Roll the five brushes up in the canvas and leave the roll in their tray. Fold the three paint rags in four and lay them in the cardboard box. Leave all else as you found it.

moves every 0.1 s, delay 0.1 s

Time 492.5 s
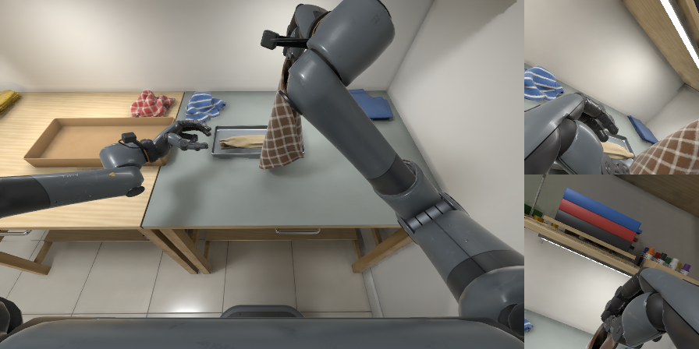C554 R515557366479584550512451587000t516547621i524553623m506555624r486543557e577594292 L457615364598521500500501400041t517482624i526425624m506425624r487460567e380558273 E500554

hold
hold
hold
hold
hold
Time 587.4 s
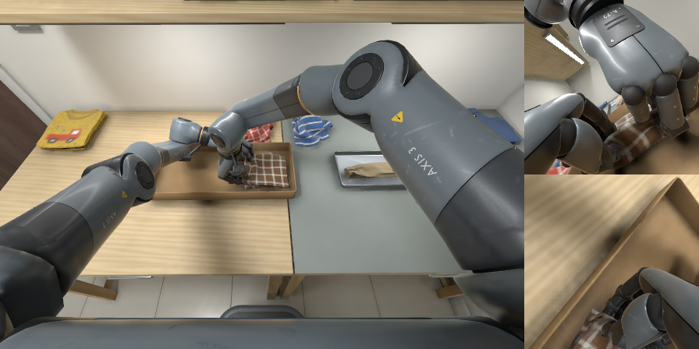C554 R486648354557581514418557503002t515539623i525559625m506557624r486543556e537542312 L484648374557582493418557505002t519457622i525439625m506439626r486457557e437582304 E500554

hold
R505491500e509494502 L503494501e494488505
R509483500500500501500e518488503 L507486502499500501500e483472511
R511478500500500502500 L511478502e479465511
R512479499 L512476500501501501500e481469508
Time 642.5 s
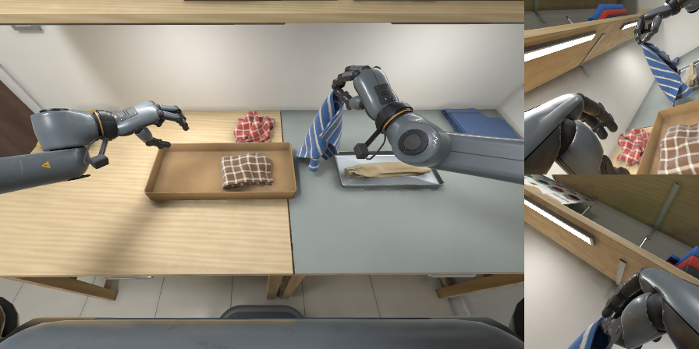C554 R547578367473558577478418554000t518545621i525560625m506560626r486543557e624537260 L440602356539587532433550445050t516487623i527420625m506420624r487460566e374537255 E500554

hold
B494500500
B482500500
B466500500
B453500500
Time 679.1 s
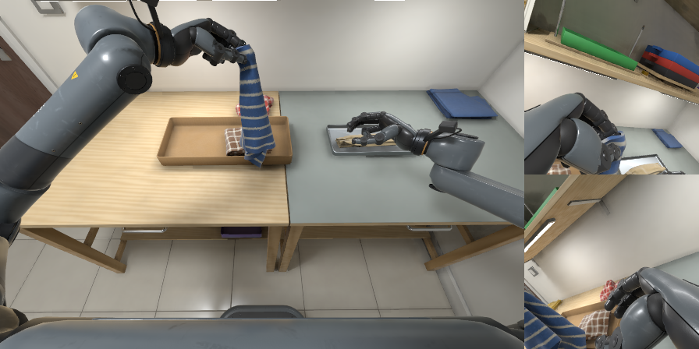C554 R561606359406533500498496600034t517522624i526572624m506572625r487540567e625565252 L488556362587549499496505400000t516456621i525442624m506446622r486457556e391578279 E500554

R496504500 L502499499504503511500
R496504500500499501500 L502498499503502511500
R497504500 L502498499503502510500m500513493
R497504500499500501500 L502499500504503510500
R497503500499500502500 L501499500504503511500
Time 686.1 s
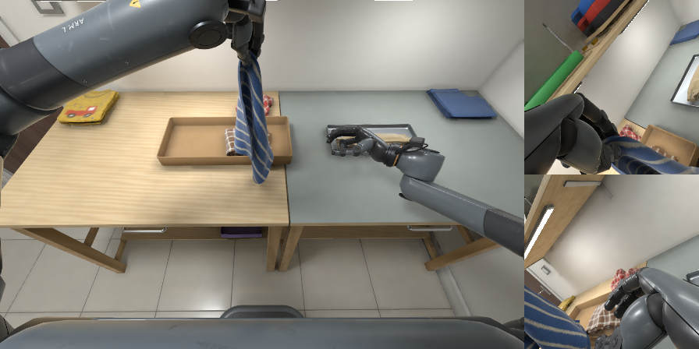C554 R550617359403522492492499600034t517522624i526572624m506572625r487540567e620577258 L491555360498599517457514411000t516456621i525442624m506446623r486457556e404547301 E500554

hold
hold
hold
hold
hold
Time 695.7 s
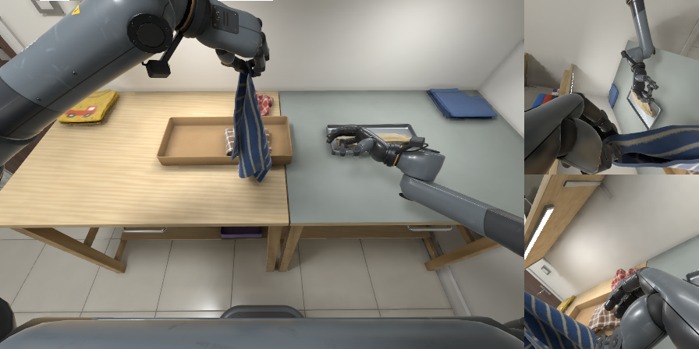C554 R550617359403522492492499600034t517522624i526572624m506572625r487540567e620577258 L491557357508582557400507503000t517456621i525441624m506447622r486457556e395558293 E500554

L500506500
L499504500
hold
hold
hold
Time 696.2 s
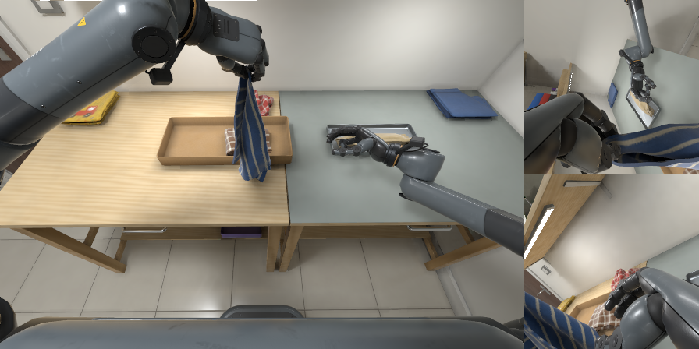C554 R550617359403522492492499600034t517522624i526572624m506572625r487540567e620577258 L491560357507582557400507503000t517456621i525441624m506447622r486457556e394559292 E500554

hold
hold
hold
hold
hold
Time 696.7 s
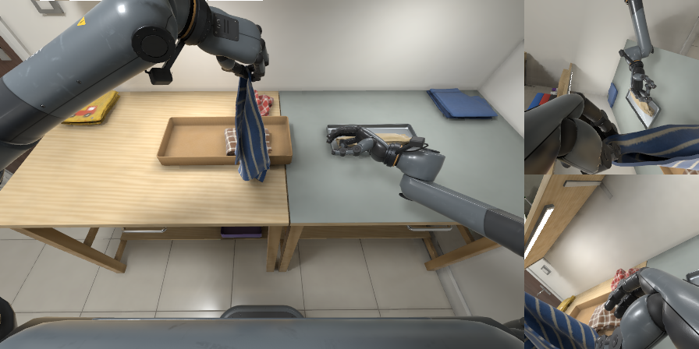C554 R550617359403522492492499600034t517522624i526572624m506572625r487540567e620577258 L491560357508582557400507503000t517456621i525441624m506447622r486457556e394559292 E500554

hold
hold
hold
hold
hold
hold
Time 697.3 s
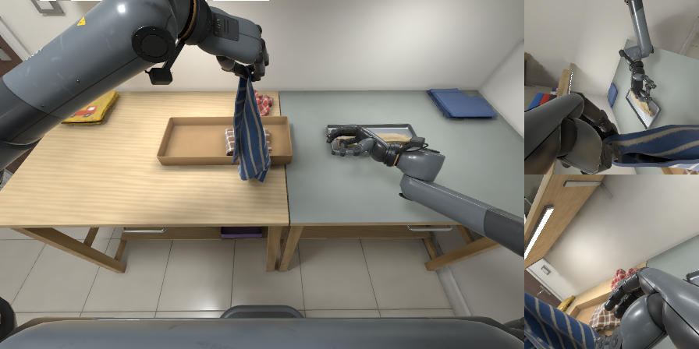C554 R550617359403522492492499600034t517522624i526572624m506572625r487540567e620577258 L491560357508582557400507503000t517456621i525441624m506447622r486457556e394559292 E500554

hold
hold
hold
hold
hold
R489505501500497501500
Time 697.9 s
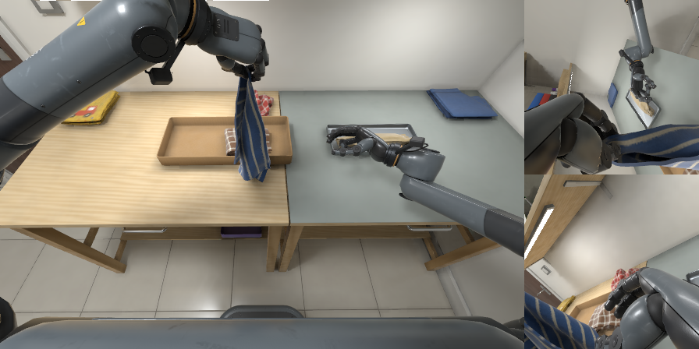C554 R550617359403522492492499600034t517522624i526572624m506572625r487540567e620577258 L491560357508582557400507503000t517456621i525441624m506447622r486457556e394559292 E500554

R478510502500495502500i500499500m500499500
R472511502500495502500
R473511501500495502500t500501500
R473511500500495502500
R474511501499495502500
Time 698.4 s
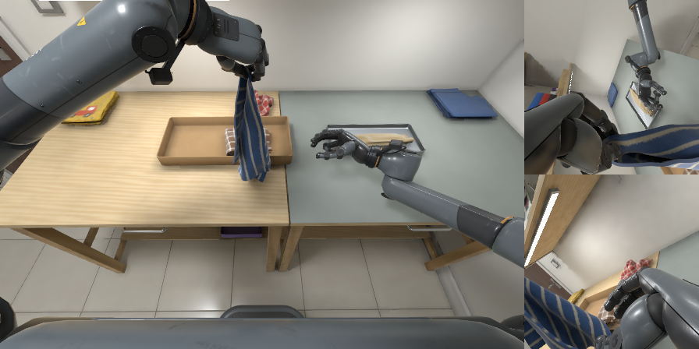C554 R539622359403519484483498599033t517522624i526571624m506571625r487540567e615582263 L491560357507582557400507503000t517456621i525441624m506447622r486457556e394559292 E500554

R474511501499495502500
R474511501500495502500
R477510498 L500500500
R481507496
R484506494500500500500
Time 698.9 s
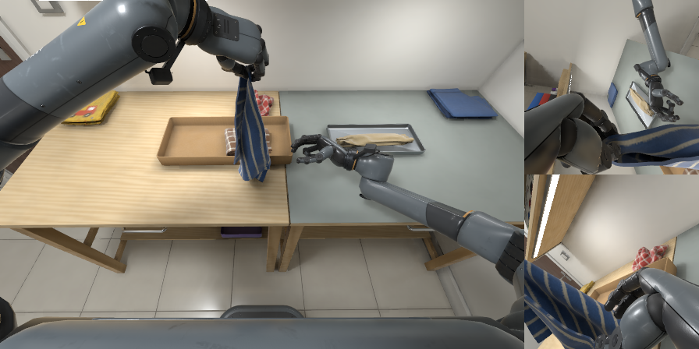C554 R525627358404515476476498597032t517522624i526571624m506571625r487540567e608588270 L491560357507582557400507503000t517456621i525441624m506447622r486457556e394559292 E500554

R484506493
R483507494
R483507495
R482507495
R484506495
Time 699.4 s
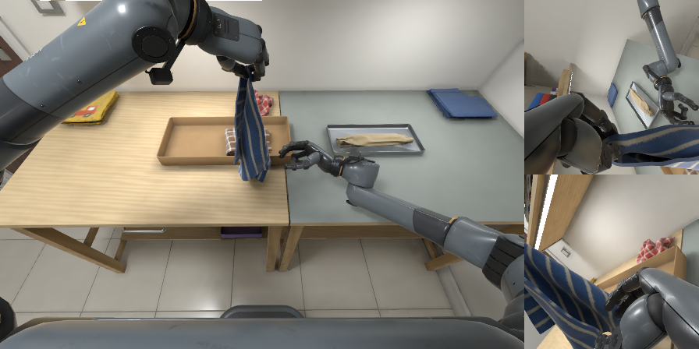C554 R516631356404515476476498597032t517522624i526571624m506571625r487540567e605592270 L491560357507582557400507503000t517456621i525441624m506447622r486457556e394559292 E500554

R490504497
hold
hold
hold
hold
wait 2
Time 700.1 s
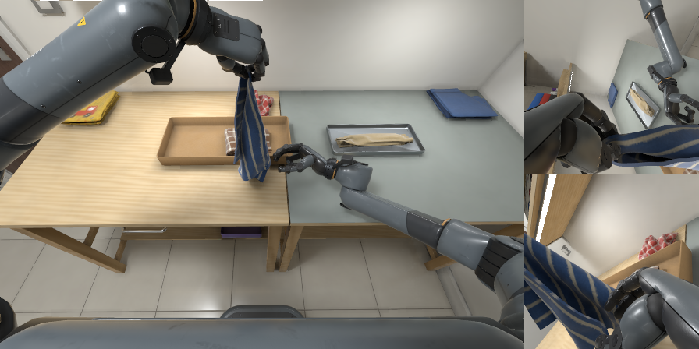C554 R513632355404515476476498597032t517522624i526571624m506571625r487540567e603594270 L491560357508582557400507503000t517456621i525441624m506447622r486457556e394559292 E500554

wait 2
R495500498t500501500i500499500m500499500
R491500496t500504499m500498499r500500499
R489500495t500501500m500499500
R490500495t500504499m500498499
R490501496t501509498i500496499m500495499r500500498
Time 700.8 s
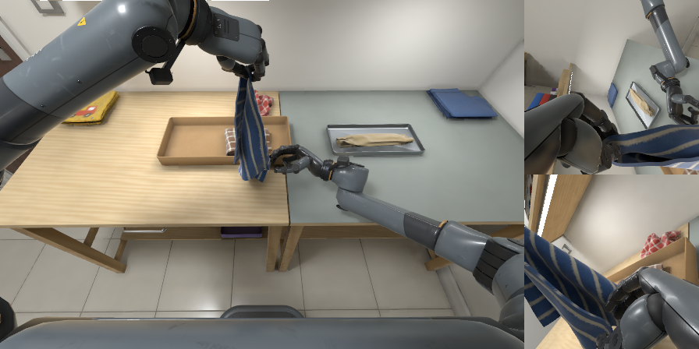C554 R509633353404515476476498597029t517525623i526570624m506570624r487540566e603595269 L491560357508582557400507503000t517456621i525441624m506447622r486457556e394559292 E500554

R491501497t500501500i500501500m500499500r500500501
R491501498t501505499i500497500m500497500r500500499
R491500498t500495501i500501501m500502501r500500501
R491501499
R491501499
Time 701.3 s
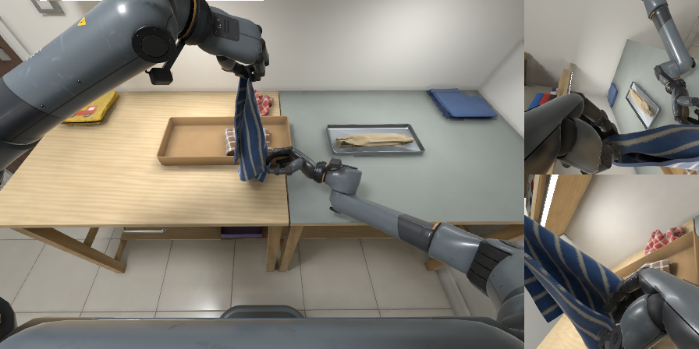C554 R504633352404515476476498597023t517528623i526569624m506567624r487540566e601597269 L491560357508582557400507503000t517456621i525441624m506447622r486457556e394559292 E500554

R491501500
R492501500
hold
hold
hold
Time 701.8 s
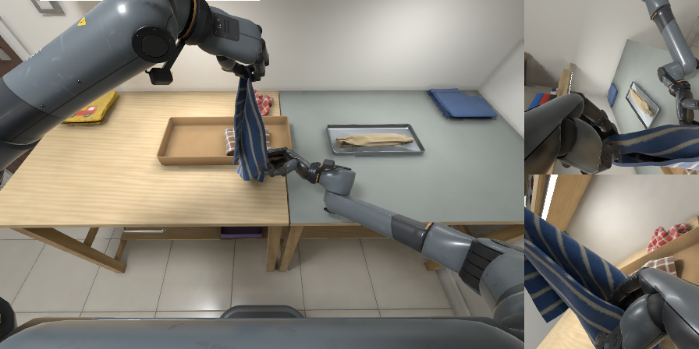C554 R501634352404515476476498597027t517525623i526569625m506569624r487540566e599598270 L491560357508582557400507503000t517456621i525441624m506447622r486457556e394559292 E500554

Ri500499500
Rt500509499i500495499m500496499r500500499
Rt500501500i500498500m500498500r500500501
Rt500506499i500497499m500497499r500500499
Rt501517495i499491498m500491497r500500498
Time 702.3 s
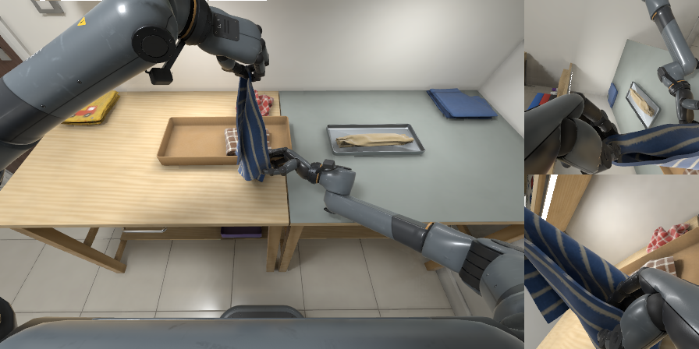C554 R501634352404515476476498597021t517529623i525566624m506566624r487540567e599598270 L491560357508582557400507503000t517456621i525441624m506447622r486457556e394559292 E500554

Rt500501500i500499500m500499500r500499500
Rt501507498i500496499m500496499r500500499
Rt499489503i500505501m500504502r500500502
Rt499493502i500503501
Rt500505499i500498500m500497499r500501500
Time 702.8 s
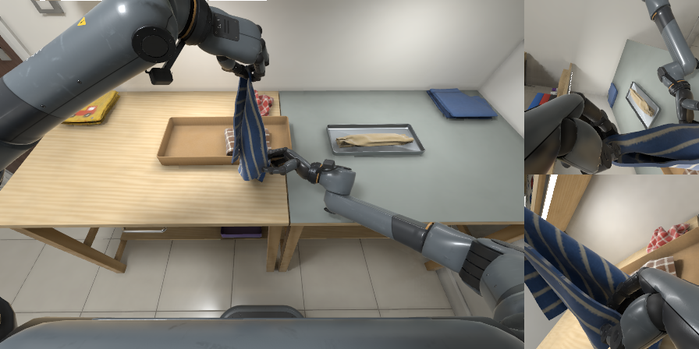C554 R501634352404515476476498597013t517534622i525563624m506563624r487540566e599598270 L491560357508582557400507503000t517456621i525441624m506447622r486457556e394559292 E500554

Rt502522492i499489497m500489496r500500497
Rt500499501i500500501m500499501r500500501
Rt500497502i500501501m500502502r500500501
Rt501507498i500496499m500497499r500500499
Rt503523490i499487495m500489494r500500497
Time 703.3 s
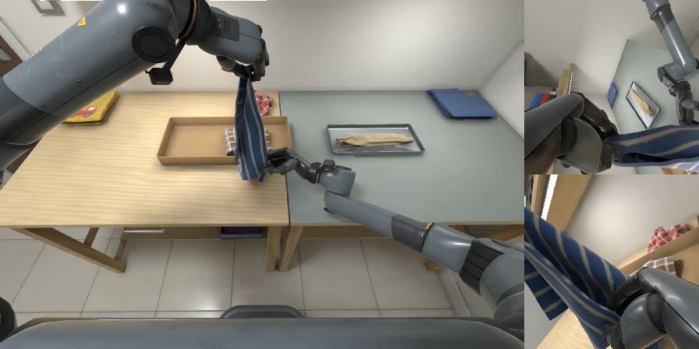C554 R501634352404515476476498597007t517537622i525561624m506561624r487540566e599598270 L491560357508582557400507503000t517456621i525441624m506447622r486457556e394559292 E500554

Rt504526487i499486494m500486493r500500497
Rt504527486i499485494r500500497
Rr500500497
Rt504527486m500487494r500500497
Ri499484494r500500497
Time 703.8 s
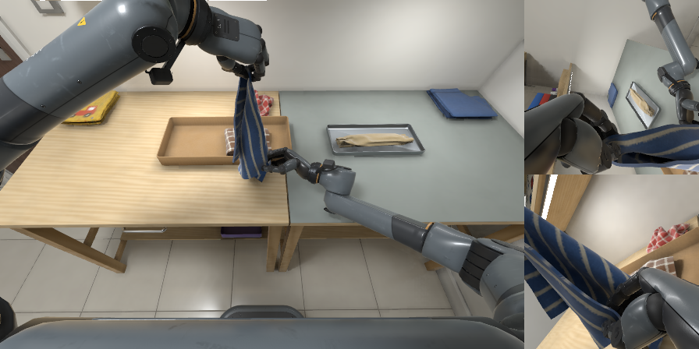C554 R501634352404515476476498597001t517541621i525560624m506557622r487540561e599598270 L491560357508582557400507503000t517456621i525441624m506447622r486457556e394559292 E500554

Rt504528486i499483494
Rr500501498
Rm500486493r500501498
Rt504529485i499482493
R499499499r500501499
Rm500485493e504492506
R500500500i498481492r500501499e508484512
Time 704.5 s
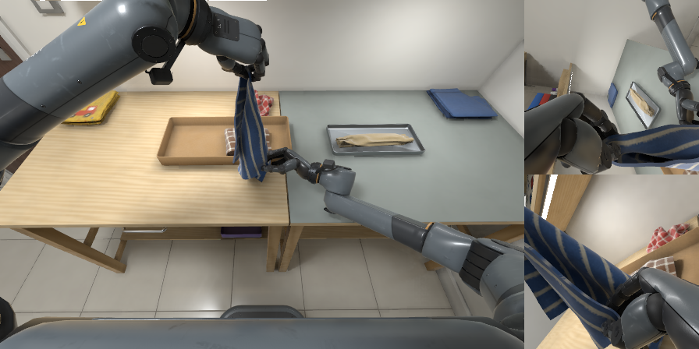C554 R501634352404515476476498597000t517541621i525560624m506557623r487542557e599598270 L491560357508582557400507503000t517456621i525441624m506447622r486457556e394559292 E500554

Re508481515
Rt504530484e507481514
Re506480515
Re504479516
Re503478517
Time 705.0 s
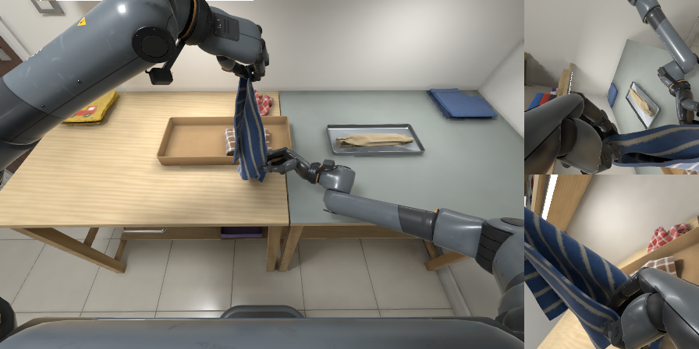C554 R501634352404515476476498597000t517541622i525560624m506556623r486543556e603589277 L491560357507582557400507503000t517456621i525441624m506447622r486457556e394559292 E500554

Re501477518
Re499477518
Re497475519
Re495475520
Re492473522
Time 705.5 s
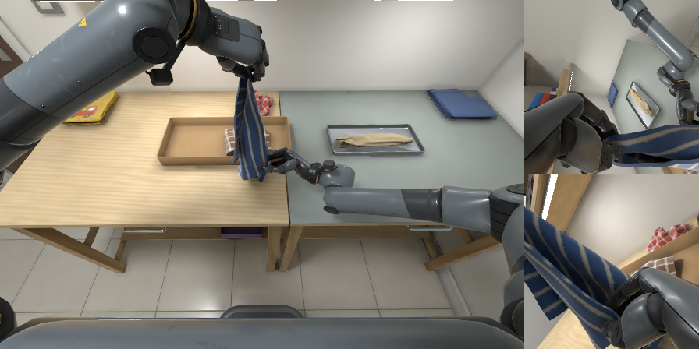C554 R501634352404515477476498597001t517541622i525560624m506556623r486543556e603577287 L491560357507582557400507503000t517456621i525441624m506447622r486457556e394559292 E500554

Re489473522
R501499499500500499500e491476517 L499500499500499500500
R504499498500500497500e500486505 L498501498499497499500
R507498497500500495500e508492496 L497502497498495499500
R509498496500500495500 L497501496497494499500
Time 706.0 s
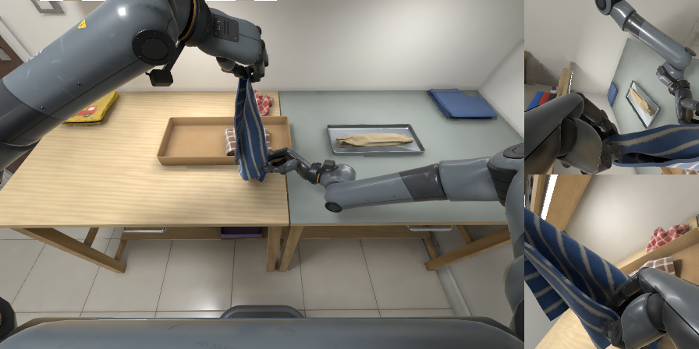C554 R502634351404517477476498597001t517541622i525560624m506556623r486543556e600565295 L491560357507582556400508501000t517456621i525441624m506447622r486457556e394559291 E500554

R511497496500500494500 L497502495497493499500
R511497496500500494500 L496503496497492498500
R510496496500500493500 L494504496496492498500
R510496497500500493500 L494503496496492499500
R511494497500500492500 L495503496496492499500
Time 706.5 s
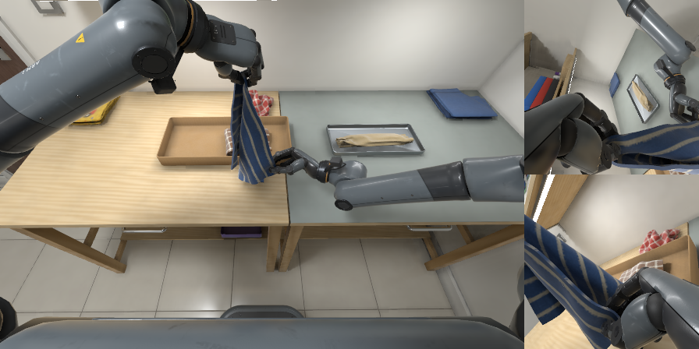C554 R507633349407527477477501597001t517541622i525560624m506556623r486543556e605560291 L488562354502585552401510487000t517456621i525441624m506447622r486457556e392560290 E500554

R512494495500500492500 L495503495496491498500
R512493495500500492500 L494503495496490498500
R512493495500500492500 L493504495495490498500
R512492495500500491500 L493505495495490498500
R512491495500500491500 L493504495495490498500
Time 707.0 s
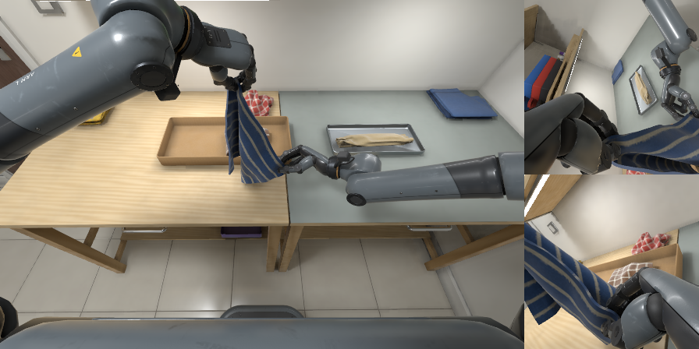C554 R514630347411541478478505597001t517541622i525560624m506557623r486543556e611552287 L485564352497589545405512470000t517456621i525441624m506447622r486457556e391560288 E500554

R512490495500500491500 L493503495495490498500
R512489494500500490500 L493504495494489498500
R510488495500500490500 L492505495494489498500
R509488494500500490500e513501480 L492504495495489498500
R509487494500500490500e513507477 L492504495495489498500
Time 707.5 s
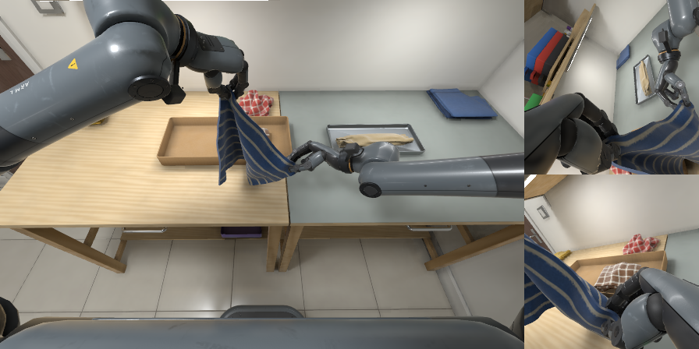C554 R521625345420556478480508598001t517541622i525560624m506557623r486543556e617546278 L481566349493594534414511451000t517456621i525442624m506447622r486457556e389560286 E500554

R510487494500500490500e510503480 L492505494494488498500
R509486495500500490500e506496486 L493505493494488498500
R507486495500500490500e504491490 L492505494494489498500
R506485495500500490500e503486492 L492504495494489498500
R507485495500500490500 L492505495495488498500
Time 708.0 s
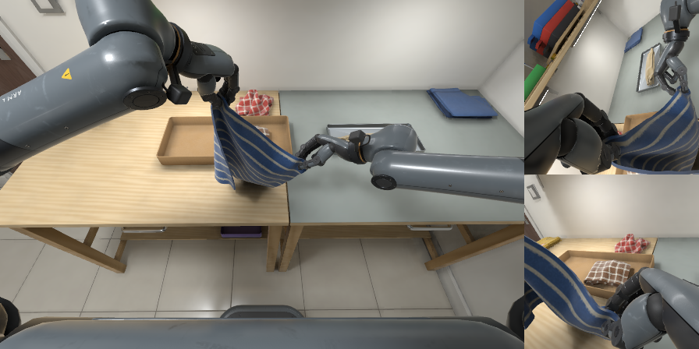C554 R527618342432570479482512598001t517541622i525560624m506557624r486543556e621545269 L476569345491597522427508433000t517456621i525442624m506447622r486457556e388560284 E500554

R507485494500500490500 L492506494495488498500
R506484494500500490500 L492505494494488498500
R505483494500500490500 L492504494494489498500
R503483495500500490500 L491504495494489498500
R503483495500500490500 L491505495494489498500
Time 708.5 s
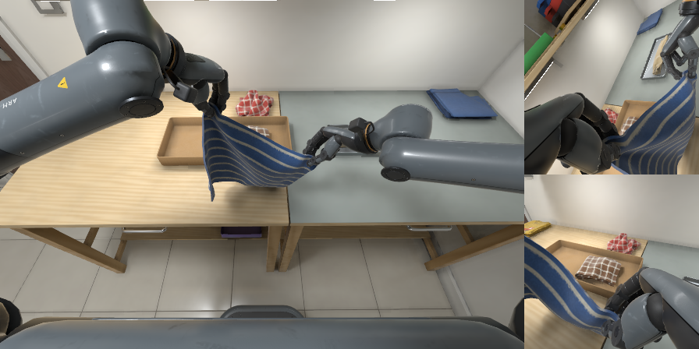C554 R531610339446582479485515598001t517541622i525560624m506557624r486543556e622538265 L472572342491599510443503418000t517456621i525442624m506447622r486457556e386560283 E500554

R502484495499500490500 L492505494495489498500
R503483496500501490500 L492504494495489498500
R502483496500500490500 L492504494495489498500
R502482496500500490500 L492505495495489498500
R500482496500500491500 L492505495495490498500
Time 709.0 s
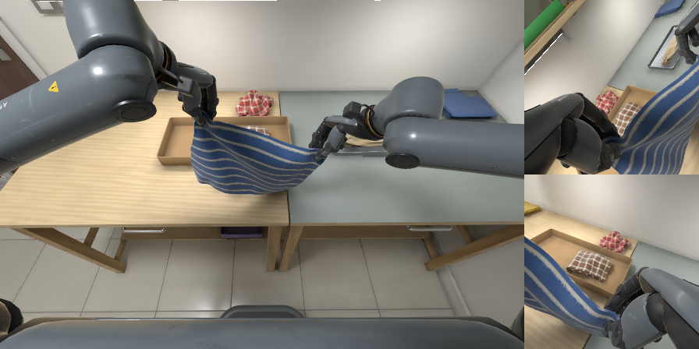C554 R534602337462590479489518598001t517541622i525560624m506557624r486543556e622533264 L468575338494600499461497408000t516456621i525442624m506447622r486457556e385560280 E500554

R499483496500500491500 L492504495495490498500
R498484496499500492500 L493503495495490498500
R498485496500500492500 L493503496495491499500
R498486497500500492500 L494504496495492499500
R498486497500500492500 L494504496496492498500
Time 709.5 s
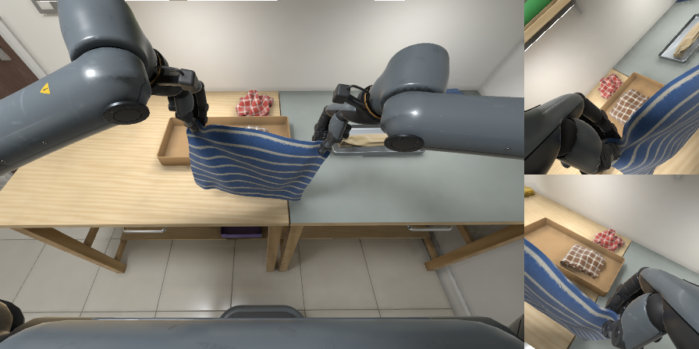C554 R534593334477595479492519598001t517541622i525560624m506557624r486543556e620530267 L464577335499599489478489403000t516456621i524442624m506447622r486457556e384560278 E500554

R498486497500500493500 L493503496496492498500
R497486497500500493500 L494502496496492499500
R497487497499500494500 L495503497497493499500
R498489498499501494500 L495503497497494499500
R498490499500501495500 L495503497497494499500
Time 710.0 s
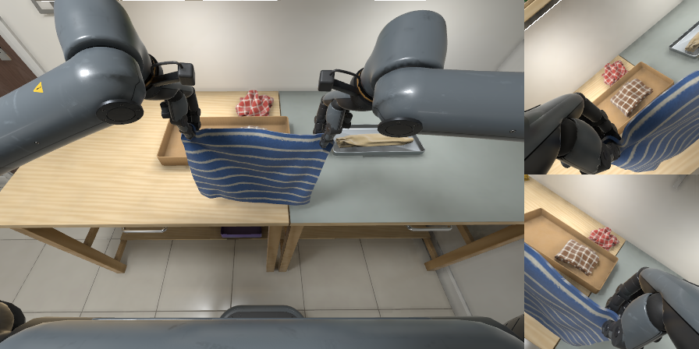C554 R533585333489597479495520598001t516541622i525560624m506557624r486543556e618528271 L461579333504598482492483402000t516456621i524442624m506447622r486457556e383561277 E500554

R498492499500500496500 L496502498498496499500
R499495499 L498501499499498500500
hold
hold
hold
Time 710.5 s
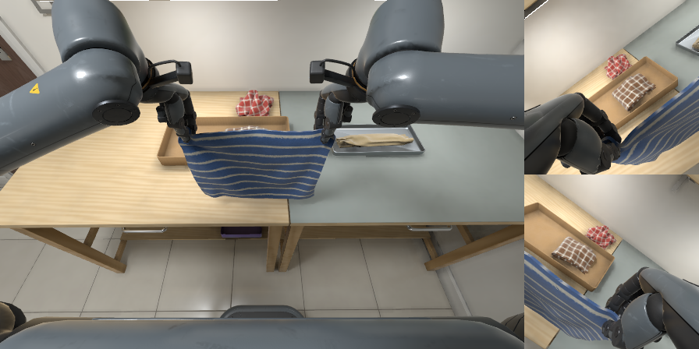C554 R533582332495598479497521598001t516541622i525560624m506557624r486543556e616527274 L460580332507598480498480402000t516456621i524442624m506447622r486457556e382561275 E500554

hold
hold
hold
hold
hold
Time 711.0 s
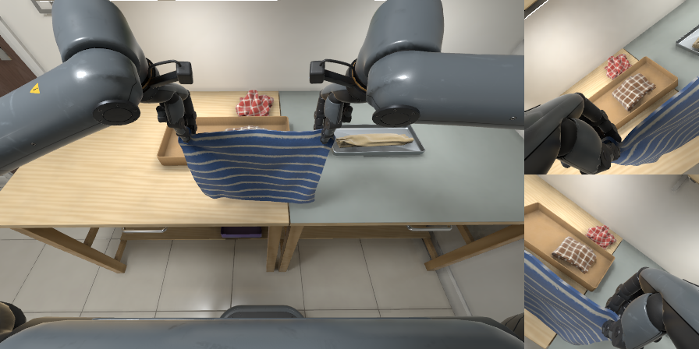C554 R533582332494598479497521598001t516541622i525560624m506557624r486543556e616527274 L460580332507598480498480402000t516456621i524442624m506447622r486457556e382561275 E500554

hold
hold
hold
hold
hold
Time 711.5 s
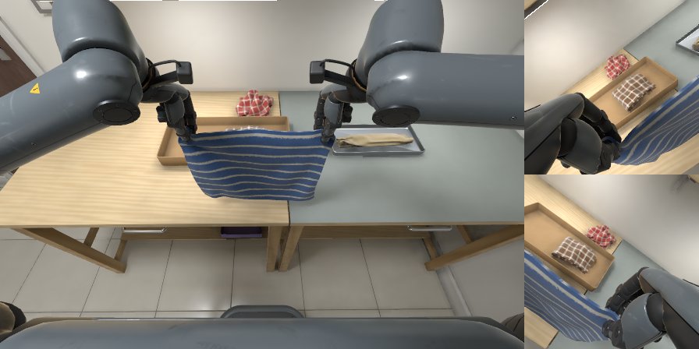C554 R533582332494598479497521598001t516541622i525560624m506557624r486543556e616527274 L460580332507598480498480402000t516456621i524442624m506447622r486457556e382561275 E500554

hold
hold
hold
hold
hold
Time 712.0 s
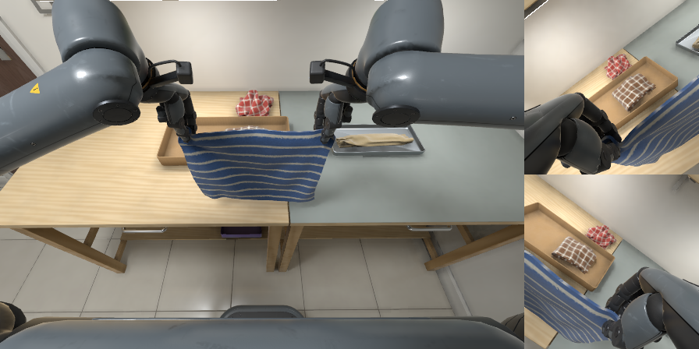C554 R533582332494598479497521598001t516541622i525560624m506557624r486543556e616527274 L460580332507598480498480402000t516456621i524442624m506447622r486457556e382561275 E500554

hold
hold
hold
hold
hold
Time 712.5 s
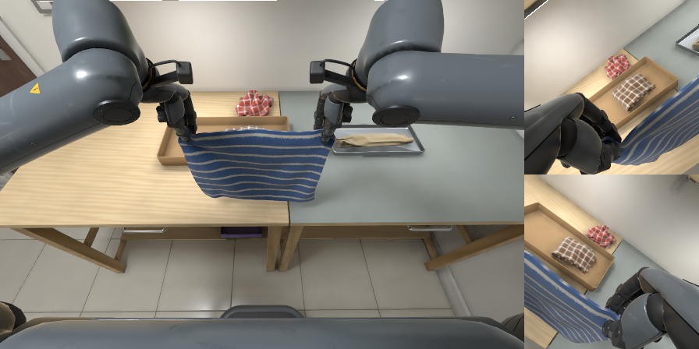C554 R533582332494598479497521598001t516541622i525560624m506557624r486543556e616527274 L460580332507598480498480402000t516456621i524442624m506447622r486457556e382561275 E500554

hold
hold
hold
hold
hold
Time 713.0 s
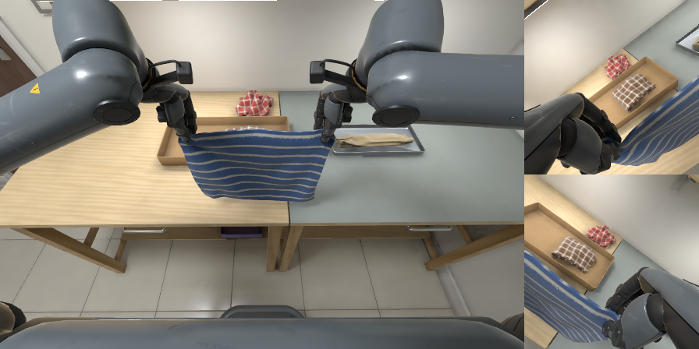C554 R533582332494598479497521598001t516541622i525560624m506557624r486543556e616527274 L460580332507598480498480402000t516456621i524442624m506447622r486457556e382561275 E500554

hold
hold
hold
R500503497498500500500 L500503496497500500500
R500505493495500500500 L500506493495500500500
R500506492494499500500 L500507492494500500500
